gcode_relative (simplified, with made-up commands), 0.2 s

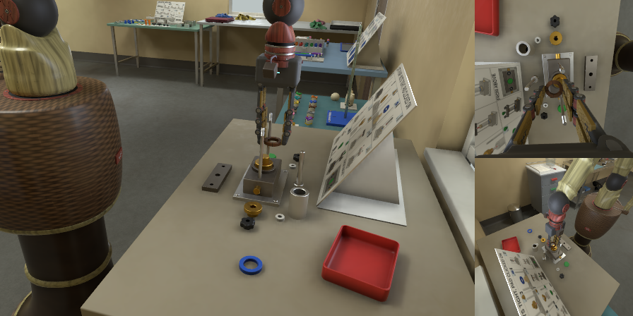R 610 -142 942, 0 0 -100, -95 30 0, 39. Base. Camera 495 -913 1263, 4 89 -44, 100 -3 3

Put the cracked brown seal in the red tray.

G91 G1 X27.4 Y-26.3 Z7.7 A0.1 B0.1 C-1.5 S30.2
